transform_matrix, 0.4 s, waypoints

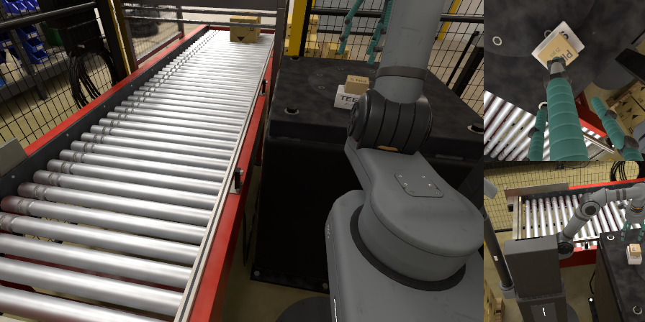R 70 -523 412, 7 -1 -100, -99 16 -7, 88. Base. Camera 262 271 622, 13 -77 -63, -98 -18 2
matrix: -0.157 -0.985 0.070 0.070 -0.988 0.157 -0.009 -0.523 -0.002 -0.070 -0.998 0.412; gripper: 0.088
base: 0.000 0.000 0.000

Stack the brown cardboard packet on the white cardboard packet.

done
